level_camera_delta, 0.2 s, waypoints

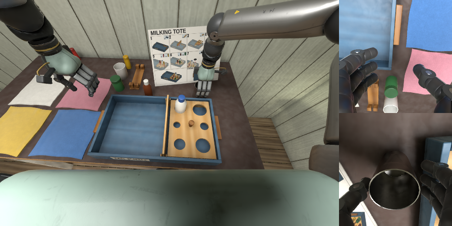R 173 490 466, 0 100 0, -5 0 -100, 75, tips 0 -46 145, 23 47 147, 0 47 147, -23 47 147. L -326 333 316, -2 100 -1, -100 -2 5, 56, tips 0 37 145, 23 -35 147, 0 -36 147, -23 -35 147. Base. Head 0 58. Camera 1368, 0 85 53, 100 0 0

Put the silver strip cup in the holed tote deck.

R500499500500500500504t500498500i500501500m500500500r500500500 L500500500500500500501t500500500i500500500m500500500r500500500 B500500500
